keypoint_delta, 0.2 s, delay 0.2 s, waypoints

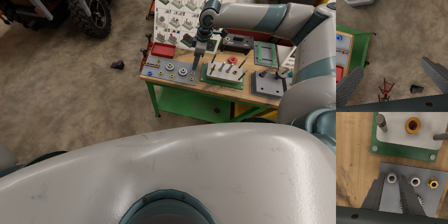R 161 527 504, 0 100 0, -24 0 -97, 31. L -369 256 489, 0 100 0, -98 0 -18, 128. Head -10 69. Camera 550, 0 93 36, 100 0 0

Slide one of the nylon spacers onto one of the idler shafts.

R500509499501500500501501500 L501500500499499500499499500 E497497
